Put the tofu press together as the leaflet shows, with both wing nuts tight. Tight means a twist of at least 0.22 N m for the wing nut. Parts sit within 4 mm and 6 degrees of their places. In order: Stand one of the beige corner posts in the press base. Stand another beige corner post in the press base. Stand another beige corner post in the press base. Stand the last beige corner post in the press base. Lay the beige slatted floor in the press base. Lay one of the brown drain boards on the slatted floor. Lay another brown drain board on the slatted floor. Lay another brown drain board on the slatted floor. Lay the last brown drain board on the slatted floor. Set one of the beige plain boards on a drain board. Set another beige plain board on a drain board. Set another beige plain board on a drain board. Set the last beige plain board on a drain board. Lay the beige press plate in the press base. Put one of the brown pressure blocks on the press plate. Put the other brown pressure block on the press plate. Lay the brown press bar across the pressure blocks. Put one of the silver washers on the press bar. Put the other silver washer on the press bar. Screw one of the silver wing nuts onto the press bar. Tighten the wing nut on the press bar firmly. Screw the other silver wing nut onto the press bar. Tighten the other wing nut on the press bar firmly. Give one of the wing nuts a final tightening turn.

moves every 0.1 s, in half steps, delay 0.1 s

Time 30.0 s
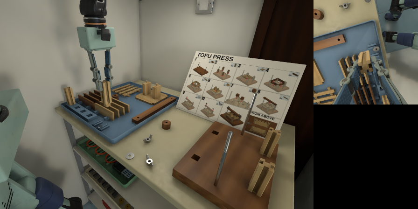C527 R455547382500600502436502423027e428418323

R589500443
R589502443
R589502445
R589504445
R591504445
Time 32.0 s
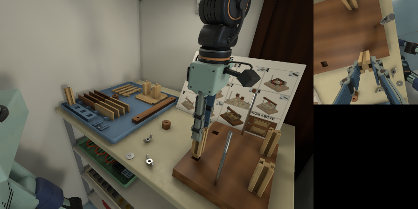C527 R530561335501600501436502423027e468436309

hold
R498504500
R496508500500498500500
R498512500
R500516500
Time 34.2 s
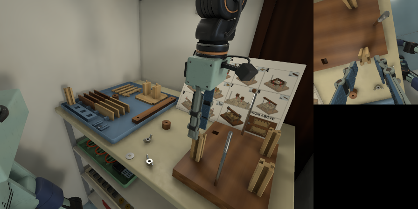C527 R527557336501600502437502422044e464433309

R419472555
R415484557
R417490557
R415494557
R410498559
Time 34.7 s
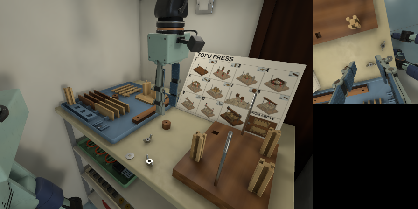C527 R506549351502600501437503423050e448424314

R410498559500500502500
R411500557
R409500555
R411500555
R413498555
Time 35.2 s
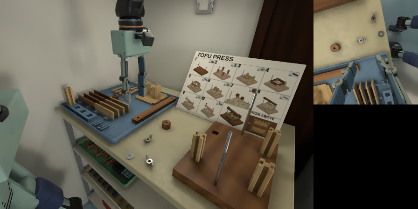C527 R481549366502600501437502423050e436420319

R415500555500502502500
R413500555
R413502557
R413500557
R415498555
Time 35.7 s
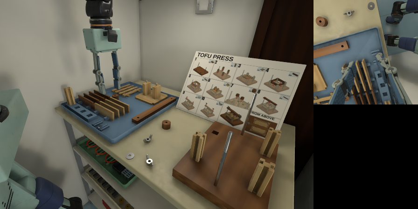C527 R456548382502600500436502423050e430418324

R415498555
R415498557
R412498559
R415498557
R413500555
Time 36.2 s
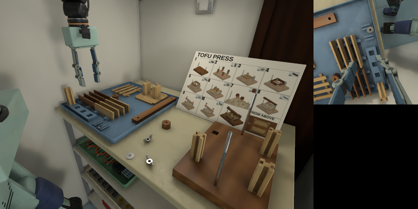C527 R432548398502600500436501423050e428420332

R413502555
R413506555
R417510555
R417522555
R423532552
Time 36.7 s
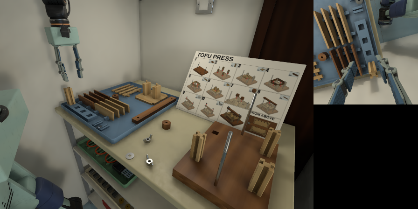C527 R408549413502600500436501423050e426425347

R444542539
R471544520
R488530507
R496512502
hold
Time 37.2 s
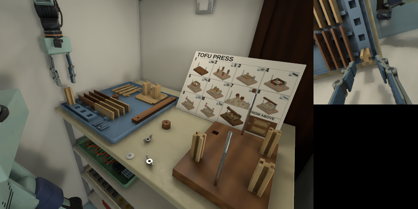C527 R395559422502600500436501423050e423433361

hold
R502500500
hold
R500502500
R500512498
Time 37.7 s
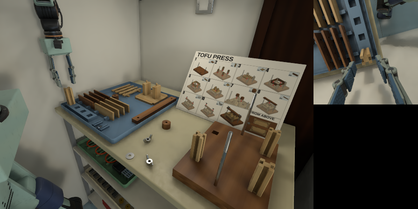C527 R395559422501600501436501423050e423433361

R500524498
R500536498
R498540498
R498534500
R500524500
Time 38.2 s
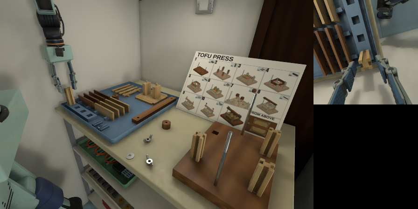C527 R395567421501600501436501423050e423436365

R502512500
hold
hold
R500500500500500500464
hold
hold
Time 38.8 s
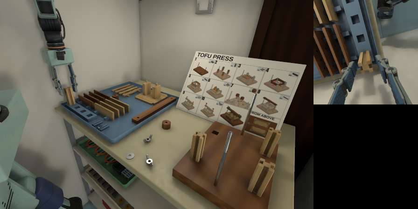C527 R395570421501600501436501423048e423437366

hold
hold
hold
R500498500
R500484500
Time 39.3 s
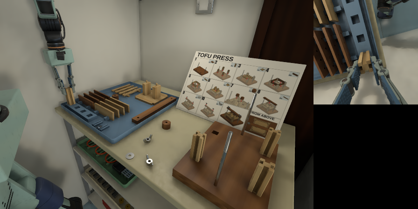C527 R395570421501600501436501423027e423437366

R502466502
R502444502
R500434500
R500458500
R500486502
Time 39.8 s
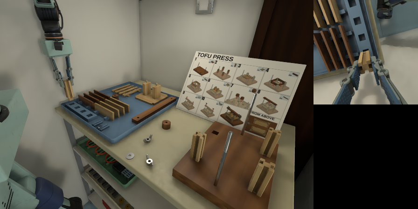C527 R395559421501600501436502423027e423432360

hold
hold
R514478493
R535458486
R563458476
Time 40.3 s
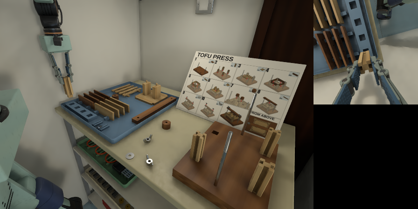C527 R397555421501600501436502423027e424431358

R586470469
R596482467
R600490466
R598496466
R596498467
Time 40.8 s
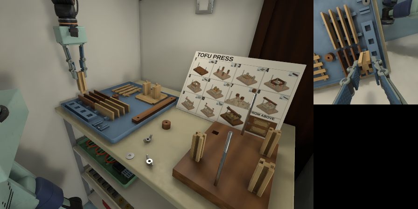C527 R419548413501600501436501423027e430424344

R598500466
R598504464
R598502464
R598500466
R598500466
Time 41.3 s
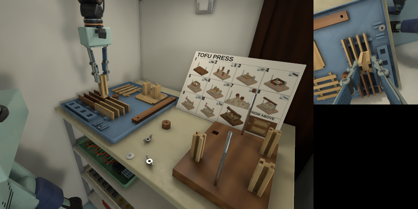C527 R447548403501600501436501423027e436423336

R600502464
R600504462
R600504462
R598502466
R598502468
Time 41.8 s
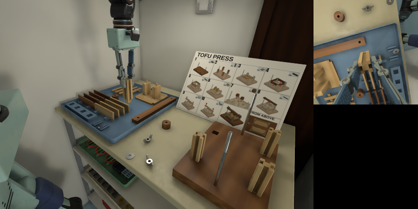C527 R474548393501600501436501423027e445425330

R598500468502500498500
R598500466
R598500466
R600500466
R598500464
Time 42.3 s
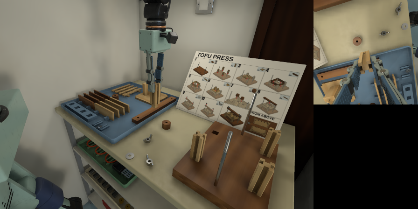C527 R502549384501600502436502423027e457430326

R598500460
R598502460
R598504462
R600506464500500500500
R600510466
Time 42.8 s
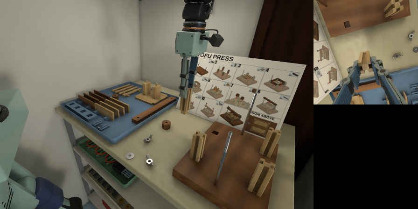C527 R529549373501600502436502423027e470439323

R598522466
R588536469
R561546479
R535546490
R514530497
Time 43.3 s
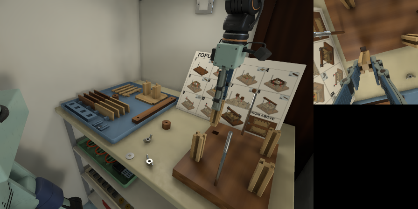C527 R553557365499600502436501423027e484456322

R504512500
R500504500
hold
hold
hold
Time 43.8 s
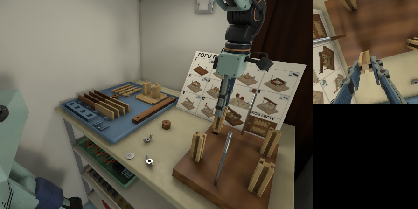C527 R555561364501600502436502423027e486459322

R498504504
R498512504500498498500
R498516504
R500516502
R500520500
R502524500
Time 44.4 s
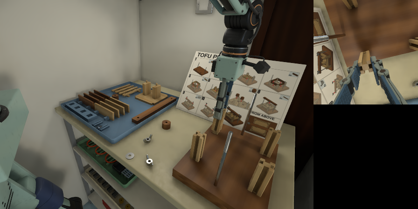C527 R555564365502600502437502422027e486459323

R502514500
hold
hold
R500502500500500500517
hold
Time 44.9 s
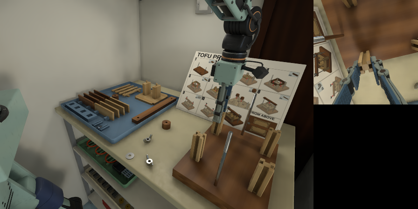C527 R555567365501600502437502422027e487461323

hold
hold
hold
hold
R502472500
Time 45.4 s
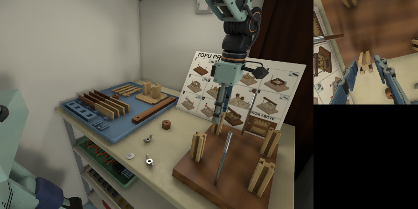C527 R555567365501600502437502422044e487461323

R498446506500502500500
R474444531500510500500
R447464557500518500540
R432484572498522500540
R428496576498526500540
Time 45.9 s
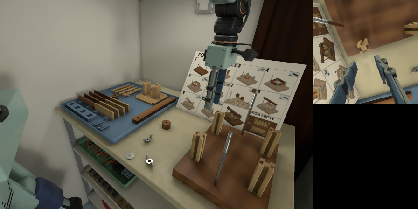C527 R547556373502600502430503429051e482454325

R425504578500530502540
R425506578500530502540
R425506578500530500540
R425506580500532500533
R428508576500534502500
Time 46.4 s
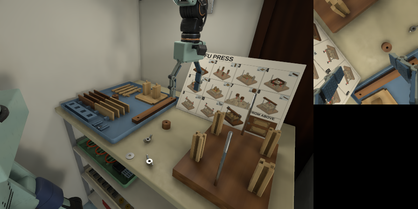C527 R527557395502600500413502451119e473448338

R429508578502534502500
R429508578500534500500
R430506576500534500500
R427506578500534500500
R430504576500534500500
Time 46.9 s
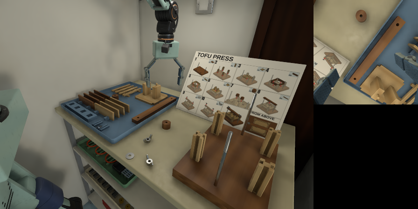C527 R507560417502600500401502483130e464448352

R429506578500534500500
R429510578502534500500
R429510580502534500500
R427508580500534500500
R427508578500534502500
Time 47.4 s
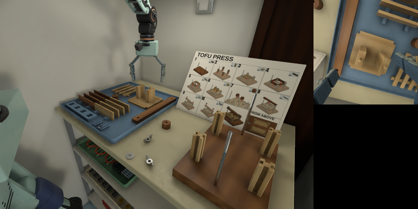C527 R487562439502600499401502516130e454452366

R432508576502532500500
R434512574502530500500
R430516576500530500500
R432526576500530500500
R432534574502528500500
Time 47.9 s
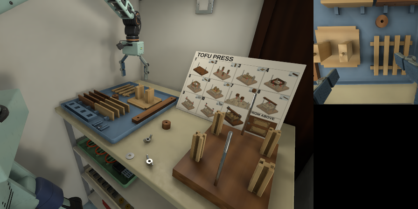C527 R468565460501600498411502546130e443462380

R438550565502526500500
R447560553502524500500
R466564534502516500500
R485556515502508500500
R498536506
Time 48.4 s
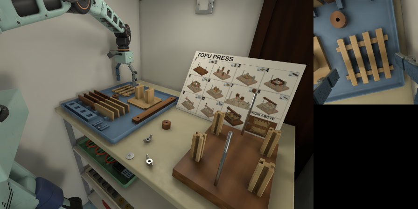C527 R455580474501600498423502563130e434482392

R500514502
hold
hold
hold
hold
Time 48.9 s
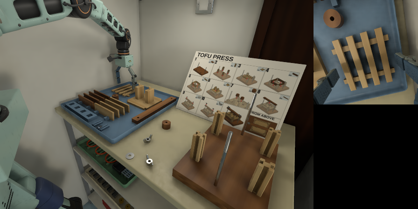C527 R454583474500600499423501564130e434485393

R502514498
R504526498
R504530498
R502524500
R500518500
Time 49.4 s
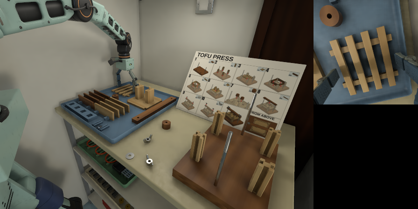C527 R455588474500600499423501564130e435487393

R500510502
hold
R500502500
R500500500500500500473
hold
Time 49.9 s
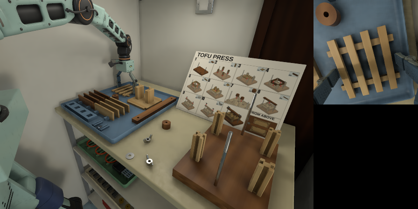C527 R455590474500600499423501564130e435490394

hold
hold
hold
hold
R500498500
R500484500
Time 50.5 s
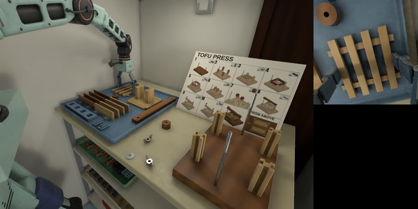C527 R455590474500600499423501564116e435489394

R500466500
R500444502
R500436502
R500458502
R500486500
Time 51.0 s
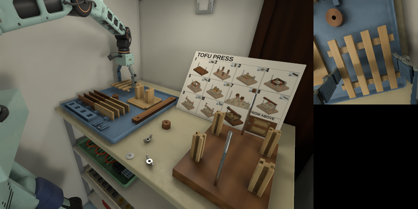C527 R455579474501600499423501564116e435483392

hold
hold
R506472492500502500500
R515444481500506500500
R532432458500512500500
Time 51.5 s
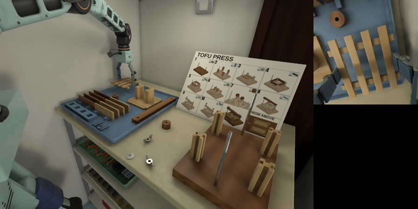C527 R455576474501600499423501564116e435481392

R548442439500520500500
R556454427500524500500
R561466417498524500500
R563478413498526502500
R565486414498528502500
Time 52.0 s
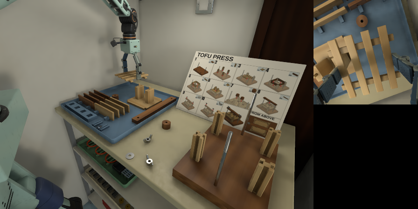C527 R468561457501600500436501577116e439458380

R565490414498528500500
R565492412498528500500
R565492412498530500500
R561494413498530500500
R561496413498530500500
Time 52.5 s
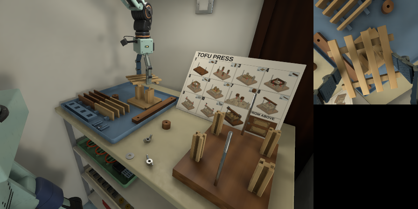C527 R487558433500600499460501592116e445446367

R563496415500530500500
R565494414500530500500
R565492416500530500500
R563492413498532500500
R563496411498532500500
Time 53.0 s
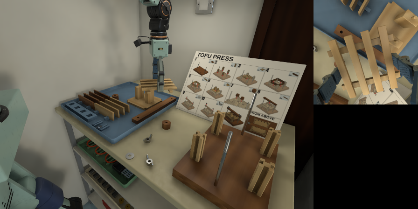C527 R504557409500600500488500599116e451440356

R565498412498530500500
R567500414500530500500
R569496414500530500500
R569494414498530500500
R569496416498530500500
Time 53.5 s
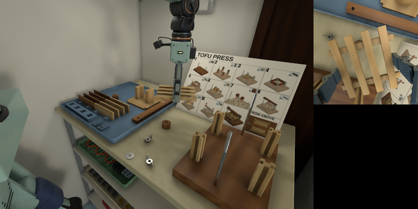C527 R523556385499600499518501598116e457440348

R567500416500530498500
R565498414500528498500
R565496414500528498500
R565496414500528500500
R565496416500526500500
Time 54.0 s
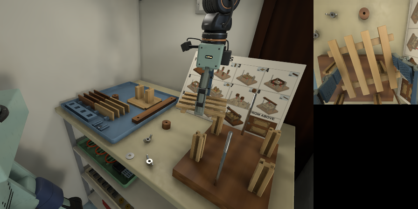C527 R541555361499600499544501590116e467443340

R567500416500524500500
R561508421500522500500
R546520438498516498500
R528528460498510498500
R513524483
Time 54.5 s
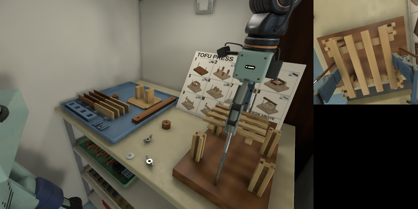C527 R558557339498600500563501578116e478451333

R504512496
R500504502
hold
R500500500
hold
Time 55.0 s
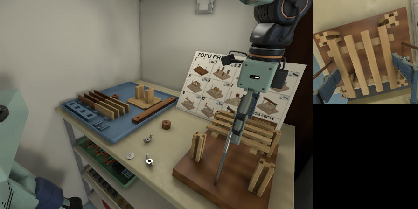C527 R559561337499600499564501577116e479453332

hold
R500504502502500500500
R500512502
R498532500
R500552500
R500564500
